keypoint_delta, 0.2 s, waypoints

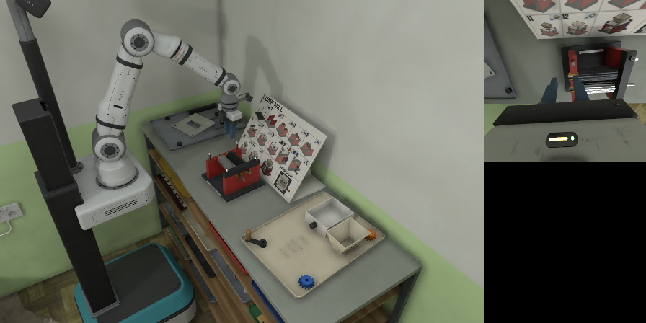R -53 841 1324, -2 100 3, 56 3 -83, 30. Base. Camera 1018, 0 60 80, 100 0 0

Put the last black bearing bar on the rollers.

R478500565504502494505499495 B500500500
